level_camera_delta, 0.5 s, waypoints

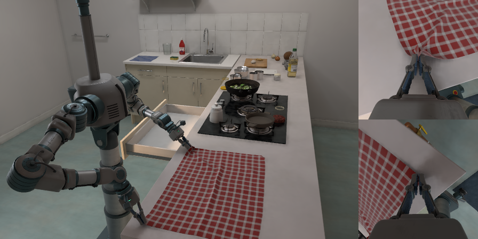R -182 855 912, 41 90 -15, -89 36 -29, 2. L 25 859 1479, 65 59 -48, -59 0 -81, 3. Base. Camera 1792, -2 42 91, 100 4 0

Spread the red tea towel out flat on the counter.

R494502502500500501557 L495502502501500500560 B500500500
